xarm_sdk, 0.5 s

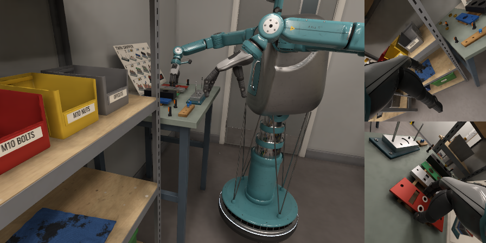R 563 -280 869, 0 0 -100, 20 98 0, 51, tips 15 14 124, 24 80 125, 7 80 125. L 319 449 1023, 0 0 -100, -100 0 0, 96, tips 15 12 123, 21 -106 124, 4 -106 125. Base. Camera 403 1172 1210, 7 -92 -37, -100 -8 3
right.set_servo_cartesian([563.0, -280.3, 868.8, -180.0, 0.1, 168.3])
right.set_gripper_position(450)
right.move_thumb(15.1, 13.8, 124.4)
right.move_index(23.7, 79.5, 125.4)
right.move_middle(6.8, 79.6, 125.1)
left.set_servo_cartesian([318.6, 449.4, 1023.3, 180.0, 0.0, -89.8])
left.set_gripper_position(850)
left.move_thumb(15.2, 12.0, 123.1)
left.move_index(21.2, -105.7, 124.2)
left.move_middle(4.1, -106.2, 125.3)
base.move(0.0, 0.0, 0.0)

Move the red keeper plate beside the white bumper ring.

right.set_servo_cartesian([563.1, -280.4, 880.1, -180.0, 0.1, 168.3])
right.set_gripper_position(317)
right.move_thumb(16.0, 29.6, 122.2)
right.move_index(23.0, 71.7, 124.4)
right.move_middle(6.6, 70.9, 123.4)
base.move(0.0, 0.1, 0.0)
